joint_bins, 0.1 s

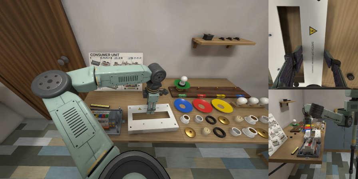R joints -53 109 80 128 69 86 10, 580 -93 62, 1 0 -100, 100 7 1, 56. Torso joints 580. Base. Head 0 42. Camera 240 0 517, 74 0 -67, 0 -100 0

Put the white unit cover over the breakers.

128 128 127 128 127 128 128 99 128 128 128 128 128 128
